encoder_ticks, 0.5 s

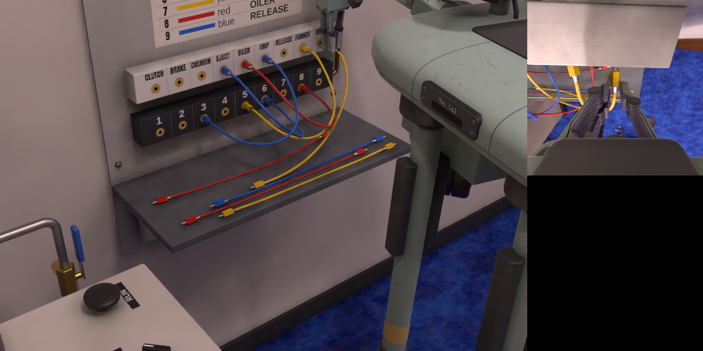R joints 41 111 -78 65 105 -108 12, 816 -63 1048, 1 0 -100, 28 -96 0, 14. Torso joints 613. Base. Camera -605 657 1637, 80 -30 -53, -35 -94 -1
2518,3312,1158,2786,3241,818,2181,14,613,0,0,2048

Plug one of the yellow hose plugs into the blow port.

2490,3311,1149,2744,3228,816,2164,0,613,0,0,2048
